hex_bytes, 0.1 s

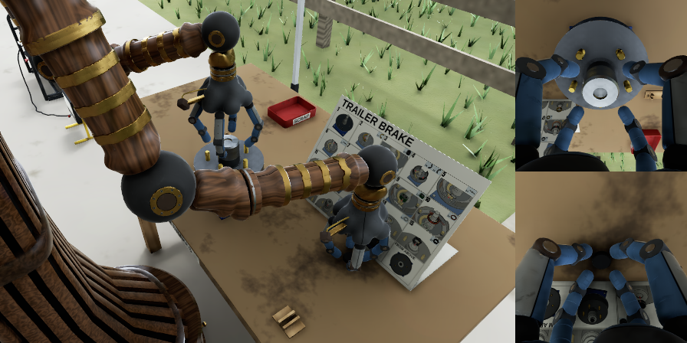R 231 773 573, 0 100 0, 16 0 99, 44, tips 0 -32 179, 31 0 179, 0 32 179, -31 0 179. L -76 605 811, 0 100 0, -99 0 16, 89, tips 0 54 179, 54 0 179, 0 -55 179, -54 0 179. Base. Camera 797, 0 66 75, 100 0 0

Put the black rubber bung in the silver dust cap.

800800800800800800C648008008008008008008008008008008008007BA8527878008008008AE800800800800800800800800800800800800800800800
